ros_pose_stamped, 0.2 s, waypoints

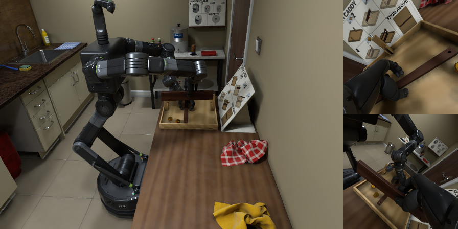R 482 -132 230, -9 7 -99, -27 96 9, 4, tips 16 35 124, 23 54 125, 4 54 125, -12 52 121, -27 51 109. L 460 45 28, 0 0 -100, -100 -3 0, 42, tips 15 -18 124, 24 -75 125, 6 -76 125, -10 -40 66, -21 -39 60. Base. Camera 540 -1289 833, -11 84 -54, 99 11 -4
right_pose: {position: {x: 0.4821, y: -0.1320, z: 0.2299}, orientation: {x: 0.136, y: -0.989, z: -0.041, w: 0.039}}
right_gripper: {position: 0.0042}
right_thumb: {thumb_x: 0.0159, thumb_y: 0.0347, thumb_z: 0.1236}
right_index: {index_x: 0.0232, index_y: 0.0541, index_z: 0.1254}
right_middle: {middle_x: 0.0041, middle_y: 0.0537, middle_z: 0.1251}
right_ring: {ring_x: -0.0124, ring_y: 0.0516, ring_z: 0.1214}
right_little: {little_x: -0.0269, little_y: 0.0507, little_z: 0.1086}
left_pose: {position: {x: 0.4598, y: 0.0446, z: 0.0282}, orientation: {x: 0.717, y: -0.697, z: -0.002, w: 0.001}}
left_gripper: {position: 0.0421}
left_thumb: {thumb_x: 0.0149, thumb_y: -0.0184, thumb_z: 0.1244}
left_index: {index_x: 0.0239, index_y: -0.0752, index_z: 0.1253}
left_middle: {middle_x: 0.0062, middle_y: -0.0757, middle_z: 0.1254}
left_ring: {ring_x: -0.0099, ring_y: -0.0401, ring_z: 0.0658}
left_little: {little_x: -0.0208, little_y: -0.0390, little_z: 0.0596}
base: {forward: 0.0000, left: 0.0000, turn_left: 0.000}

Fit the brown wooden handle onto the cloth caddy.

right_pose: {position: {x: 0.4821, y: -0.1320, z: 0.2303}, orientation: {x: 0.131, y: -0.990, z: -0.044, w: 0.036}}
right_gripper: {position: 0.0000}
right_thumb: {thumb_x: 0.0173, thumb_y: 0.0623, thumb_z: 0.1115}
right_index: {index_x: 0.0193, index_y: 0.0352, index_z: 0.1159}
right_middle: {middle_x: 0.0039, middle_y: 0.0496, middle_z: 0.1229}
right_ring: {ring_x: -0.0117, ring_y: 0.0476, ring_z: 0.1196}
right_little: {little_x: -0.0268, little_y: 0.0504, little_z: 0.1088}
left_pose: {position: {x: 0.4603, y: 0.0447, z: 0.0248}, orientation: {x: 0.719, y: -0.695, z: -0.002, w: 0.000}}
left_gripper: {position: 0.0424}
left_thumb: {thumb_x: 0.0150, thumb_y: -0.0182, thumb_z: 0.1244}
left_index: {index_x: 0.0234, index_y: -0.0747, index_z: 0.1252}
left_middle: {middle_x: 0.0063, middle_y: -0.0750, middle_z: 0.1251}
left_ring: {ring_x: -0.0099, ring_y: -0.0401, ring_z: 0.0655}
left_little: {little_x: -0.0212, little_y: -0.0390, little_z: 0.0595}
base: {forward: 0.0001, left: -0.0001, turn_left: 0.000}
